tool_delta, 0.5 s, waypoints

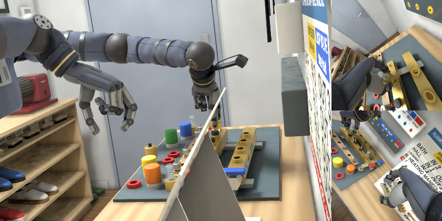R -137 185 791, 0 100 1, 100 0 8, 40, tips 15 19 124, 24 74 125, 7 74 125, -10 40 66, -22 39 59. L 100 293 1139, 0 100 0, -13 0 -99, 25, tips 15 -28 124, 23 -68 125, 6 -67 125, -10 -43 56, -22 -42 51. Base. Camera 399, -3 21 98, 99 14 0

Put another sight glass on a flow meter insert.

R500500500t500500500i500500500m500500500r500500500l500500500 L498499520505502500485t501486496i499507498m500507497r500500500l501501500 B500500500
